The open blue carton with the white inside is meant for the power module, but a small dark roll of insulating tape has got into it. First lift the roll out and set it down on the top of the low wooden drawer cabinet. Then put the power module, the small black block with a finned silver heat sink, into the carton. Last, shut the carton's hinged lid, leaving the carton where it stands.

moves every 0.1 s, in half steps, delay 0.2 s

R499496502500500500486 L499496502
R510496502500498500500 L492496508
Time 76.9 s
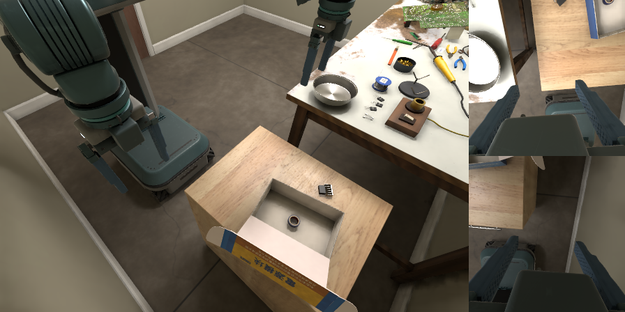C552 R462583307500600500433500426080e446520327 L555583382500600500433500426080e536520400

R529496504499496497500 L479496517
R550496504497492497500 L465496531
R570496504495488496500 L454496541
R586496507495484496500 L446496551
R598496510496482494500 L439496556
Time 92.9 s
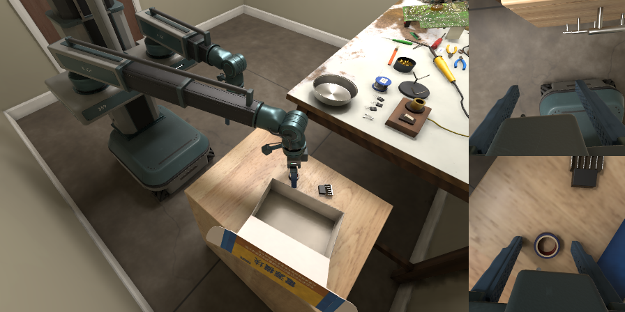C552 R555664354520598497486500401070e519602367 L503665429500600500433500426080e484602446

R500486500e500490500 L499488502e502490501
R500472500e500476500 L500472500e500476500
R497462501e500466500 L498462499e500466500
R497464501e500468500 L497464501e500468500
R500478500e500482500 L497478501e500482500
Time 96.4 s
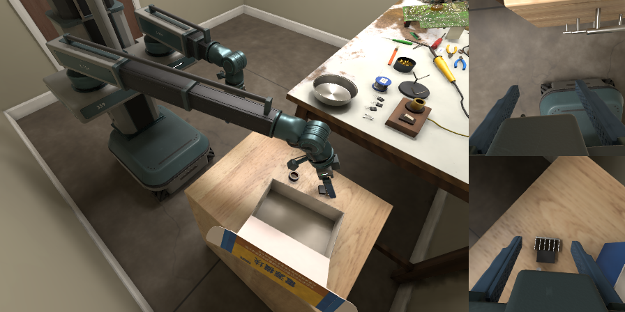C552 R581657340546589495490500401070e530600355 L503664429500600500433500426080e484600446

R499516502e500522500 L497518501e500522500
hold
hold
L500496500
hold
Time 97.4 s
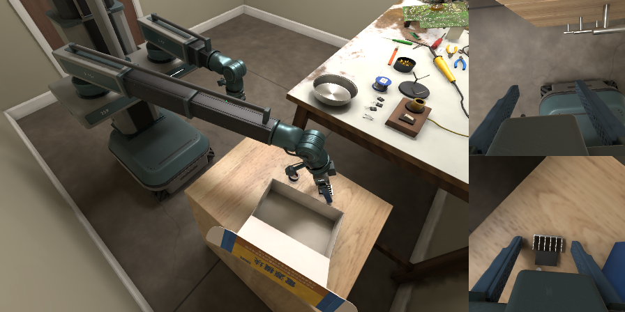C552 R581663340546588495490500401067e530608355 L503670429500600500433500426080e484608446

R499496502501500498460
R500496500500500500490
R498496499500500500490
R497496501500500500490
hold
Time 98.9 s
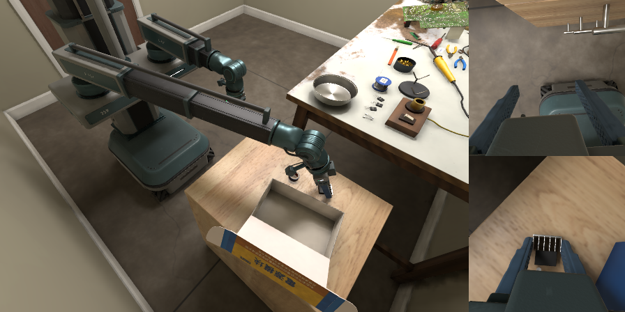C552 R581663340546588495490500401039e530608355 L503670429500600500433500426080e484608446

R500490500 L497492501
R500476500e500480500 L497478501e500480500
R497458501e497466501 L500460500e503466499
R497446501e495456502 L500448500e503456499
R498438499e491456501 L500440500e502456501
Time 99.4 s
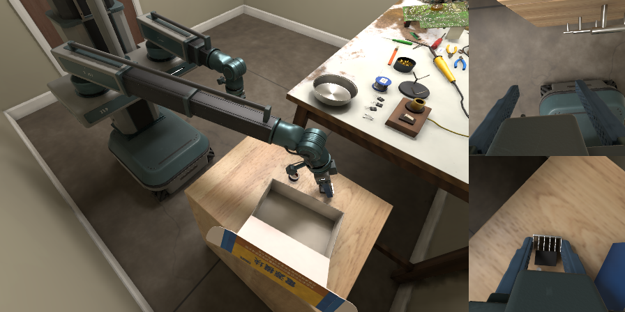C552 R581661340546588495490500401039e530606355 L503668429500600500433500426080e484606446

R498440499e493456501 L497440501e500456500
R499440502e495456502 L497440501e500456500
R499442502e499456502 L500440500e500456500
R500450500e504456500 L500448500e503456499
R498466499e509466499 L499462502e500466500
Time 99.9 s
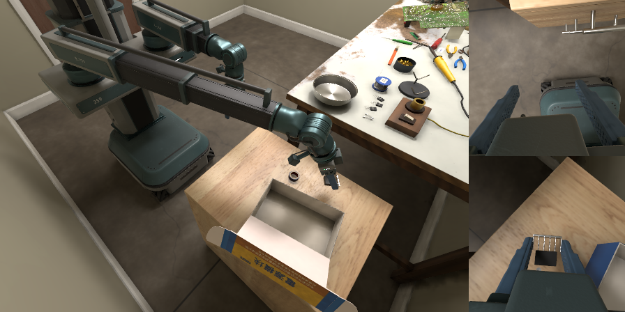C552 R581647340548587495490500401039e529593355 L503655429500600500433500426080e484593446

hold
L498498499
L498500499
hold
hold
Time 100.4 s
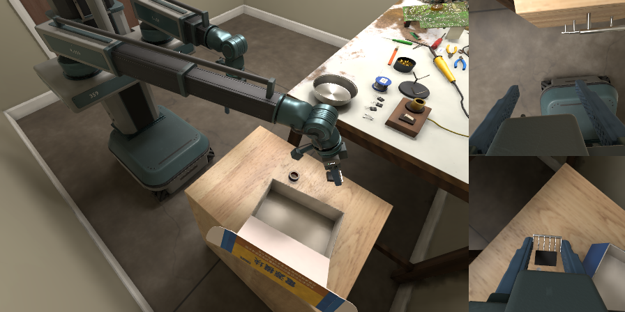C552 R581642340546588495490500401039e530586355 L503649429500600500433500426080e484586446

R493496495500502500500
R460496466500514500500
R406496420500532500500
R357494386500544500500
R345494385498548499500
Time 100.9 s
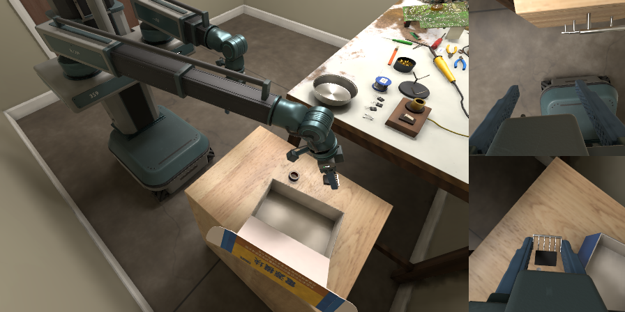C552 R575642335546589492482500402039e527587354 L503649429500600500433500426080e484587446

R373494415498538499500
R429496457500522500500
R478498486
hold
hold
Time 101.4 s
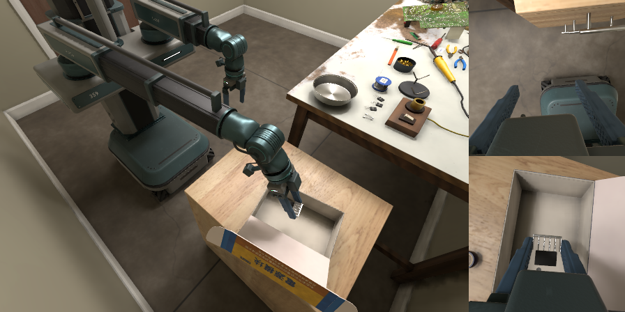C552 R545642314542588478452501412039e499587343 L503649429500600500433500426080e484587446

hold
R499500502 L499502502
R499512502e500516500 L499514502e502516501
R500528500e500532500 L500530500e502532501
R500542500e505542498 L500544500e500542500
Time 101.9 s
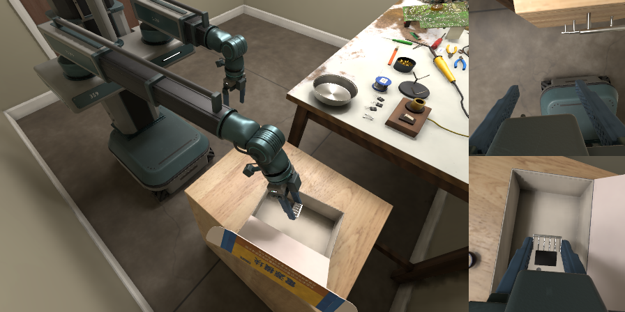C552 R545643314541588478452500412039e499587342 L503650429500600500433500426080e484587446

R500552500e508544497 L499554502e500544500
R497554501e508544497 L497556501e500544500
R497550501e503544499 L498554499e500544500
R499546502e500544500 L500552500e500544500
R500538500e497544503 L499544502e502544501
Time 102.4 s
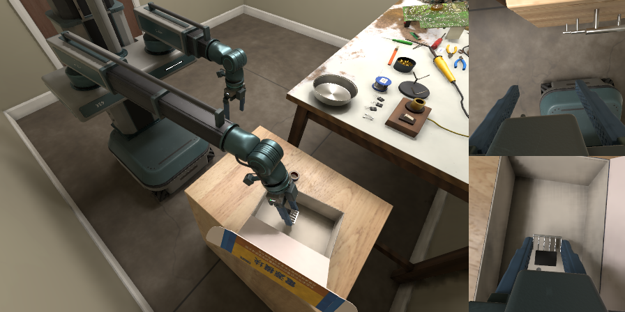C552 R545655313540589479452500412039e500598342 L503662429500600500433500426080e484598446

R500522500e494532504 L499528502e500532500
hold
hold
hold
hold
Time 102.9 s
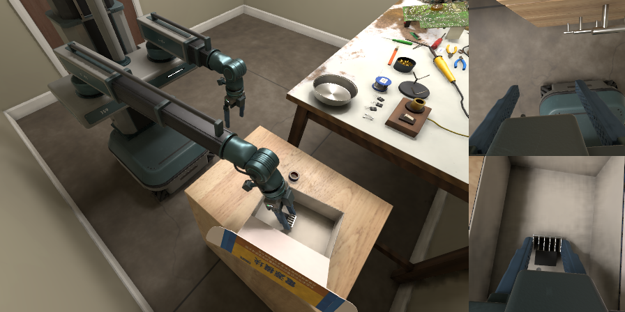C552 R545662313541588478452500412039e499607342 L503670429500600500433500426080e484607446

R497496501500500500521
hold
hold
R500496500
hold
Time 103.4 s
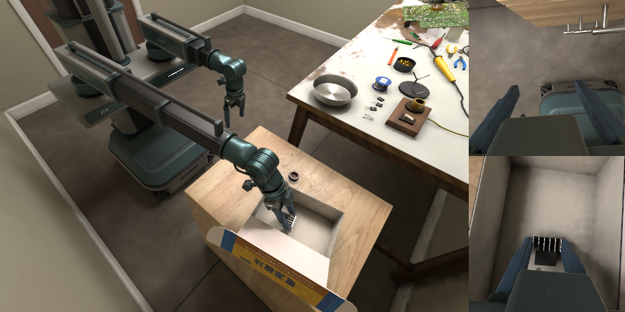C552 R545662314541588478452500412039e499607342 L503669429500600500433500426080e484607446

hold
hold
hold
R499492502 L498494499
R499482502e500486500 L498482499e500486500
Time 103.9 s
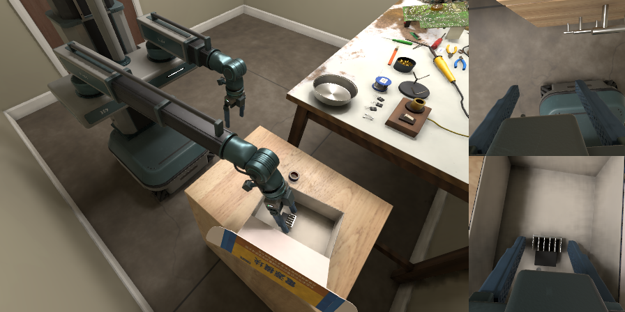C552 R545662313541588478452500412060e499607342 L503669429500600500433500426080e484607446

R497466501e500470500 L499468502e500470500
R498452499e497460501 L499452502e502460501
R500440500e494456504 L499442502e500456500
R500438500e494456504 L500440500e500456500
R499442502e497456503 L500440500e500456500
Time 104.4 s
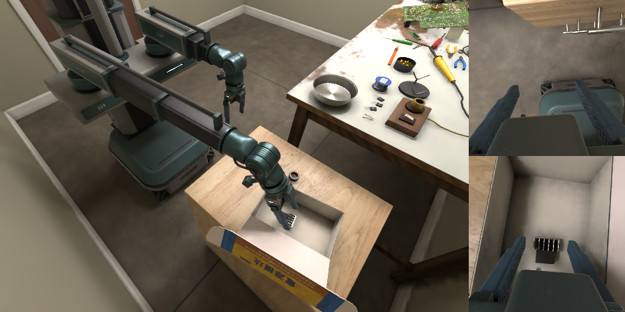C552 R545655313542588478452500412060e499601342 L503663429500600500433500426080e484601446

R498442499e497456501 L498440499e500456500
R497442501e499456502 L497440501e500456500
R499444502e499456502 L499440502e500456500
R499448502e504456500 L499446502e502456501
R500460500e509460495 L500456500e500460500
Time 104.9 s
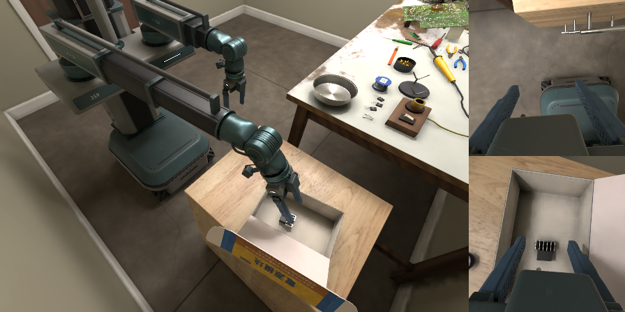C552 R545642314543587477452500412060e498588343 L503650429500600500433500426080e484588446

R500476500e506478496 L498474499e500478500
hold
hold
L499498502
R497496501
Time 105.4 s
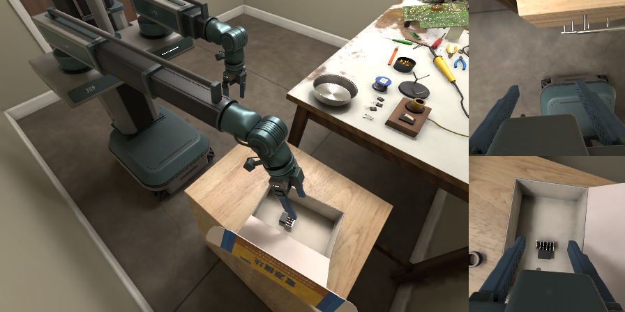C552 R545636313541588478452500412060e499580342 L503643429500600500433500426080e484580446

R497496501500500500460
R485496504500500500460
R467496510500500500460
R444496515
R424498520501500503460
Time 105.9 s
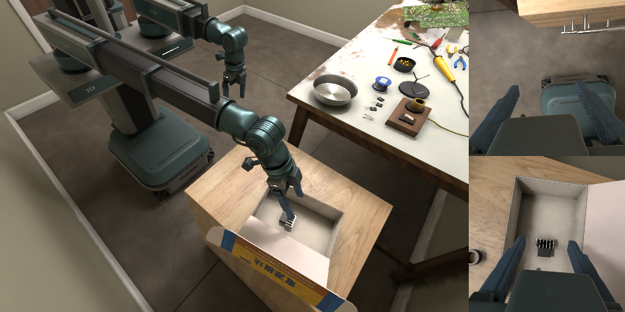C552 R543636314541588478452500412060e498580343 L503643429500600500433500426080e484580446

R407504519503500508460
R396510514507500514500
R388516506509500519500
R386518501512500523500
R389516489513500525500
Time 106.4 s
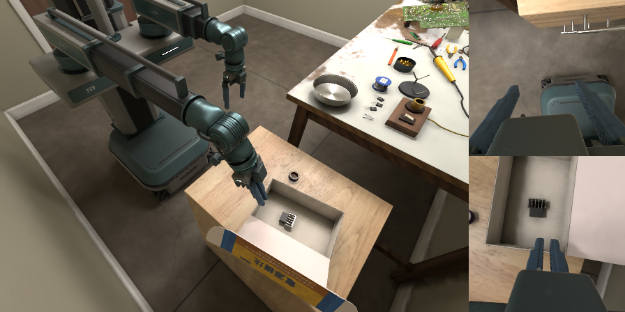C552 R520638318535592481452500412001e480580347 L503643429500600500433500426080e484580446

R428510486510500517500
R473502493
hold
hold
hold
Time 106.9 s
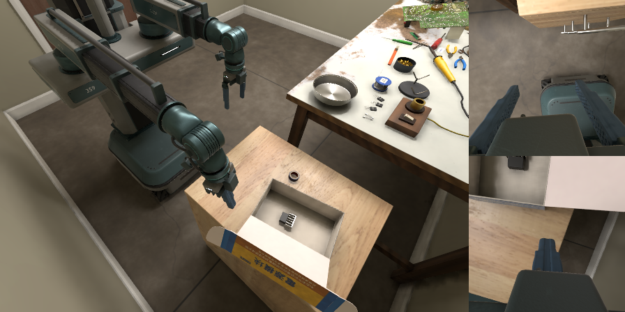C552 R501642317522597489452501412000e469580341 L503643429500600500433500426080e484580446

R483500499502500505500
R461502494506500511500
R440504483508500517500
R423504471509500519500
R417502451509500519500
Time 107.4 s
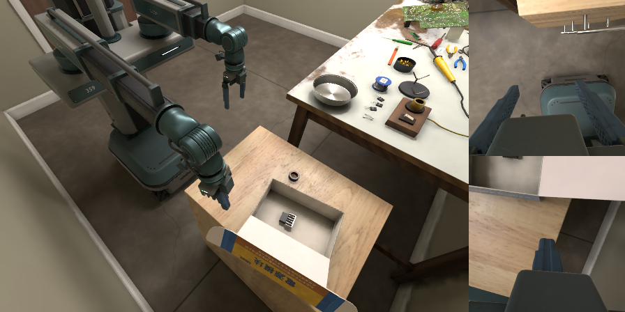C552 R495642316516598492452500412000e468580340 L503643429500600500433500426080e484580446

R420500433510500517500
R433498417508500508500
R452496410506500496500
R491496409505500489500
R531494413504500485500
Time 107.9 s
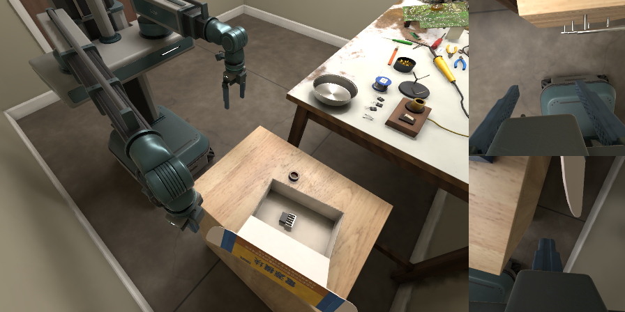C552 R475643299504600500452502412000e459580321 L503643429500600500433500426080e484580446

R561492424505500483500
R577490437505500483500
R581490452503500482500
R580488467503500484500
R572486485503500484500
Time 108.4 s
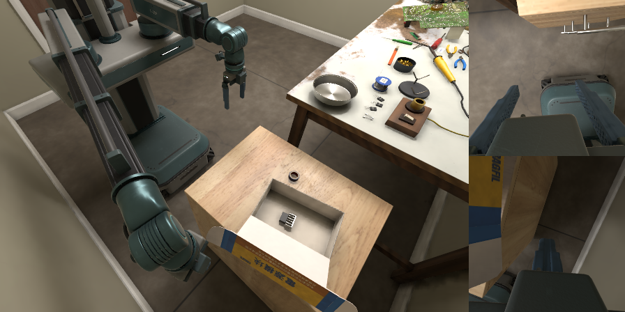C552 R488642277519598505453514413000e461580297 L503643429500600500433500426080e484580446

R565484500504500480500
R549478517507500475500
R531470529509500469500
R519462532509500465500
R517456531509500465500
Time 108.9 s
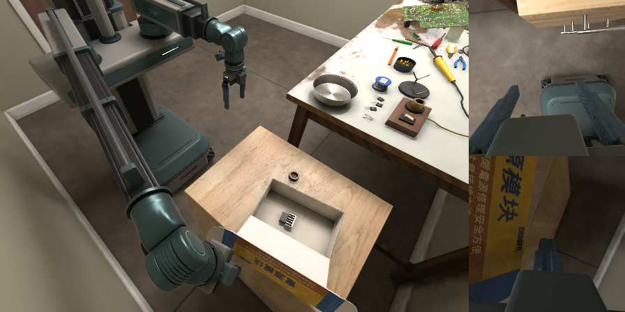C552 R505639276537592510457526413000e468580290 L503643429500600500433500426080e484580446

R519454532509500465500
R522452535508500466500
R526456542507500473500
R519470532505500483500
R508484517
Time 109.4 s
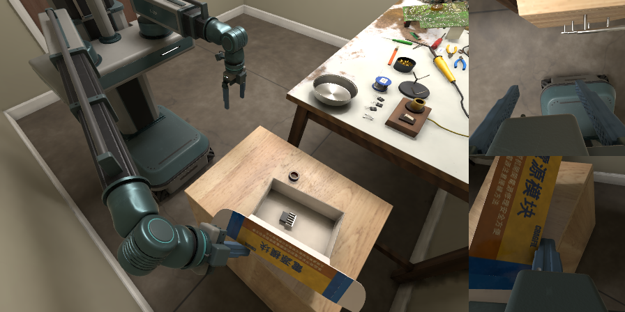C552 R511628285564575516469545416000e457580296 L503643429500600500433500426080e484580446

hold
hold
R503488512500500496500
R509482524502500490500
R517478536502500490500
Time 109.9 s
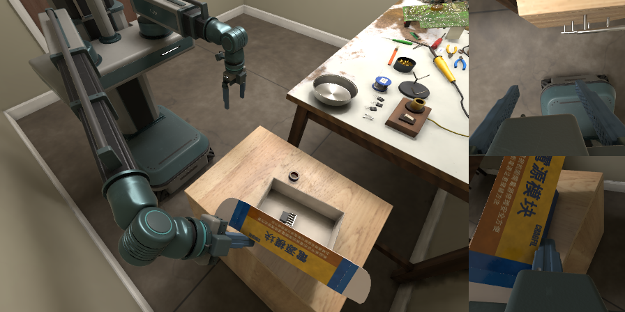C552 R513625288568571517471548417000e456580299 L503643429500600500433500426080e484580446

R525480543502500490500
R531482555501500492500
R537486561502500494500
R537490566502500496500
R534496567
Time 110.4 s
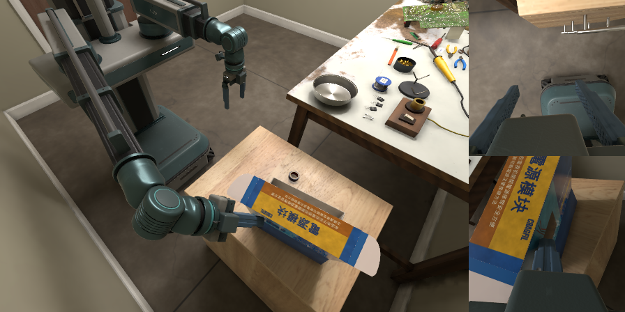C552 R519621300574565518475551418000e458580307 L503643429500600500433500426080e484580446

R528500556499500502500
R514500528
hold
hold
hold
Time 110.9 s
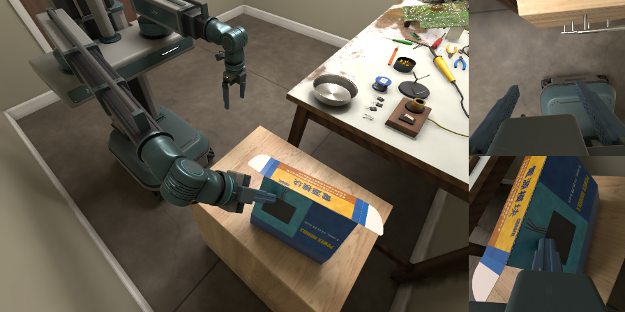C552 R527622312574565518475552418000e464580320 L503643429500600500433500426080e484580446

hold
hold
hold
hold
hold
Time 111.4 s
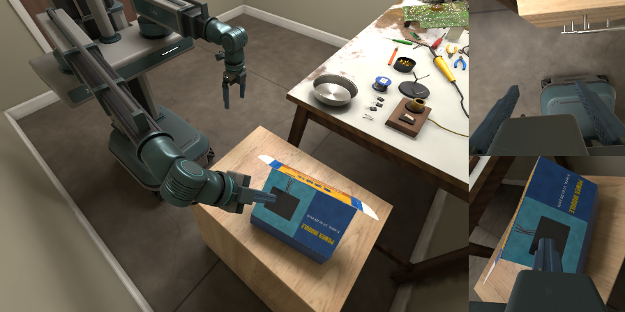C552 R527621312574565519475552418000e464580320 L503643429500600500433500426080e484580446

hold
hold
R507502514499500502500
R514508528498500506500
R521516537497500512500
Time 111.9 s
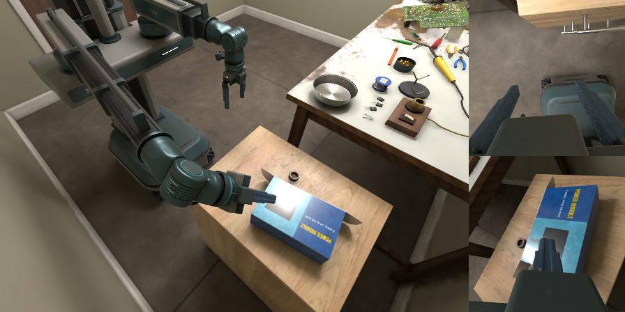C552 R527622312574565519475552418000e464580320 L503643429500600500433500426080e484580446

R523522538496500515500
R524530541495500522500
R520536539493500527500
R516538533491500531500
R513538525491500531500
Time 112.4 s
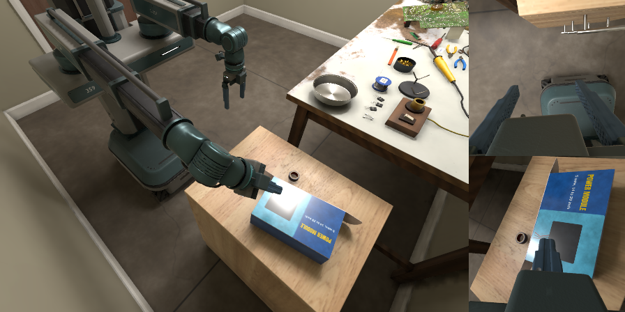C552 R533628322563576516468544416000e474580329 L503643429500600500433500426080e484580446

R510534522491500531500
R507530518490500533500
R505526513492500534500
R504522511492500534500
R503518508491500531500
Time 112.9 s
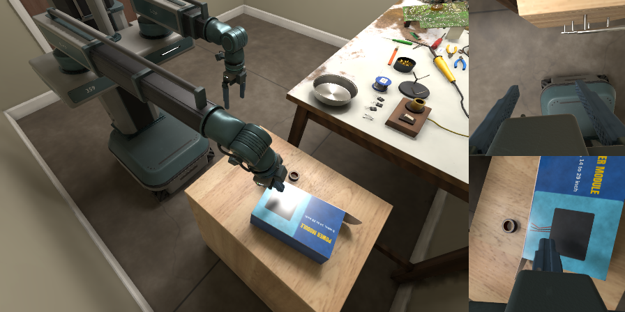C552 R536639328538592509457526413000e491580338 L503643429500600500433500426080e484580446

R502512505491500531500
R501508503492500529500
R501504503493500527500
R498500504495500522500
R497498503496500514500
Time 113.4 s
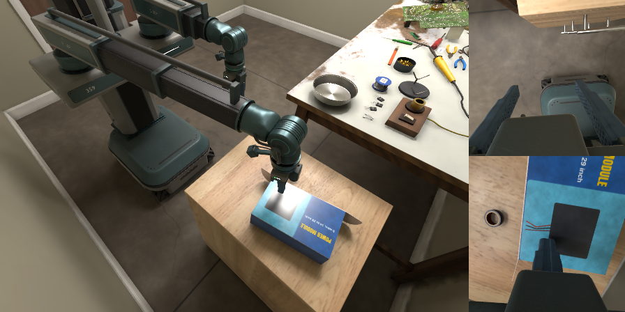C552 R537643330510600502453506412000e509580342 L503643429500600500433500426080e484580446

hold
R499496502499500502500
R500496500
hold
hold
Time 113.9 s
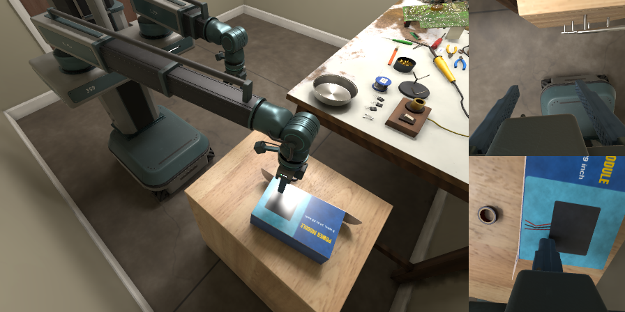C552 R537643330500600500452500412000e516580344 L503643429500600500433500426080e484580446

hold
R485496509497500492540
R472494519491500485540
R457490529488500477540
R451486533484500471540
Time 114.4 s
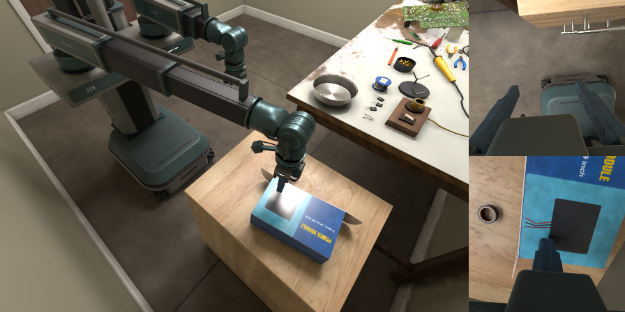C552 R535643331504600498452500412000e514580345 L503643429500600500433500426080e484580446

R443482532483500469540
R443478530485500470540
R444474528485500470540
R448470530484500471539
R458472526486500477500
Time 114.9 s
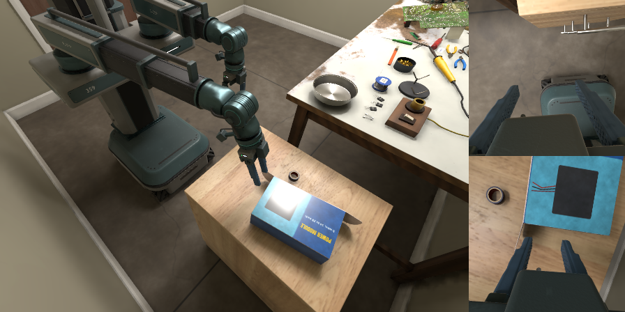C552 R522640339530594484452500412048e485580362 L503643429500600500433500426080e484580446

R475478518492500483500
R488488508
R495494502499500497500
hold
hold
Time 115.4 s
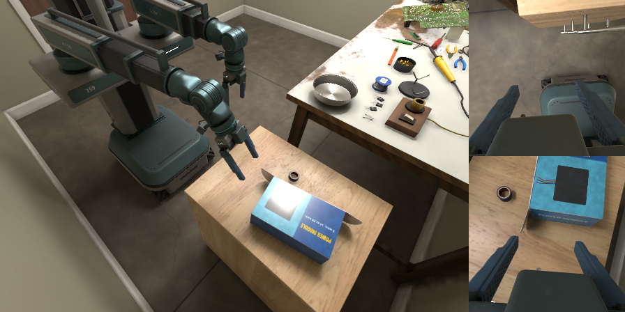C552 R514635344544587476452500412080e466580373 L503643429500600500433500426080e484580446

hold
hold
hold
hold
hold
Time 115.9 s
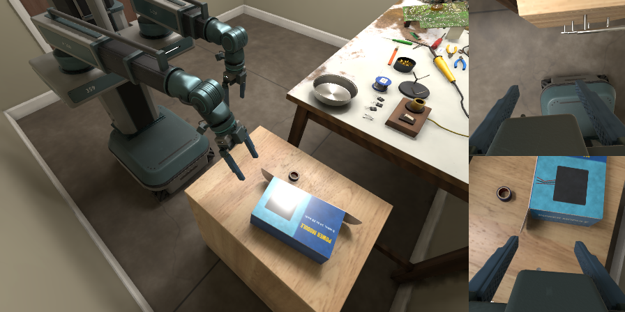C552 R514635344544587476452500412080e466580373 L503643429500600500433500426080e484580446

hold
hold
hold
hold
hold
